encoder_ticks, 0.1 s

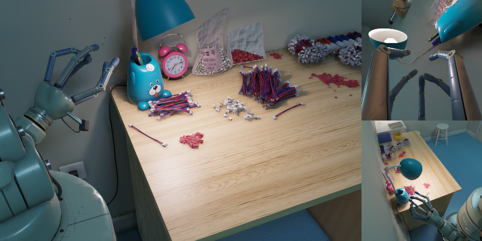R joints -16 27 -16 33 -71 32 126, 454 -214 195, 54 -77 35, 80 59 7, 39, tips 0 -60 192, 40 -13 192, 5 7 165, -5 7 165, -17 -6 191. Torso joints 25. Camera -365 -125 634, 72 -27 -63, -36 -93 0
1870,2350,1860,2426,1239,2410,3484,39,0,-60,192,40,-13,192,5,7,165,-5,7,165,-17,-6,191,25

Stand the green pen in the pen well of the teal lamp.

done
